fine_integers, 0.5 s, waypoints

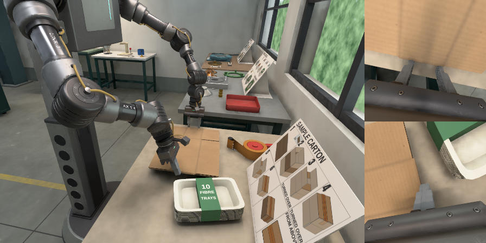R 496 -218 48, 34 -4 -94, 0 -100 4, 0. L 496 237 13, 0 -7 -100, -100 -2 0, 49. Base. Camera 629 -845 589, -17 88 -45, 98 19 2
49566,-21807,4783,30560,47,5391,0,49591,23697,1293,22098,-21623,689,4924,0,0,0

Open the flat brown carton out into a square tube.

49581,-20005,8868,30973,149,5454,500,49710,22312,1254,21650,-21360,1455,4924,0,0,6
